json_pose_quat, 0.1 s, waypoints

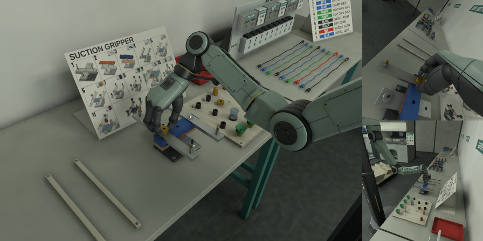R 385 -487 106, 4 2 -100, 96 26 4, 24, tips 19 35 149, 31 78 150, 8 77 150, -13 49 80. Base. Camera 611 142 669, -32 -71 -62, -93 36 6
{"arm": {"position": [0.385, -0.487, 0.106], "rotation": [0.010, 0.608, 0.794, 0.021], "gripper": 0.024, "thumb": [0.019, 0.035, 0.149], "index": [0.031, 0.078, 0.150], "middle": [0.008, 0.077, 0.150], "ring": [-0.013, 0.049, 0.080]}, "base": [0.000, 0.000, 0.000]}

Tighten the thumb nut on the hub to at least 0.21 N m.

{"arm": {"position": [0.386, -0.487, 0.107], "rotation": [0.005, 0.560, 0.828, 0.025], "gripper": 0.021, "thumb": [0.019, 0.034, 0.149], "index": [0.031, 0.076, 0.150], "middle": [0.008, 0.074, 0.150], "ring": [-0.013, 0.049, 0.079]}, "base": [0.000, 0.000, -0.001]}
